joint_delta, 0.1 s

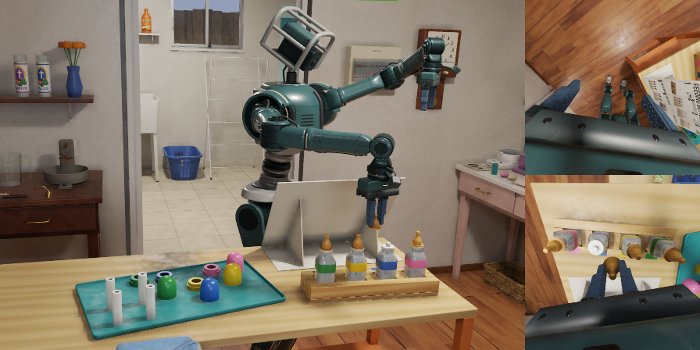R joints 89 61 -89 71 -90 90 43, 518 -451 204, -1 1 -100, -54 -84 0, 23. L joints 115 30 -82 74 -74 115 -131, 494 176 457, 0 0 -100, 0 -100 0, 110. Torso joints 491. Base. Camera 915 -1865 689, -46 86 -25, 88 48 3

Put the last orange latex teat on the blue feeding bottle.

R481430500413493477482493 L500500500501501500501500 B500500500
